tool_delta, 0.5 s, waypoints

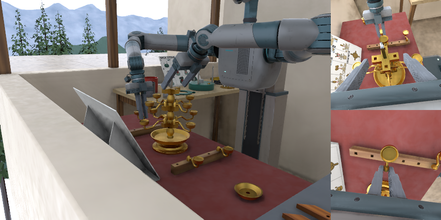R -101 368 1222, 15 97 -20, 80 0 60, 15. L 40 180 1051, -40 72 56, 81 0 58, 96. Base. Camera 463, 0 26 96, 100 -1 0

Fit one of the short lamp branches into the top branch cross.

R439463443489500464485 L409545456500472500433 B500500500
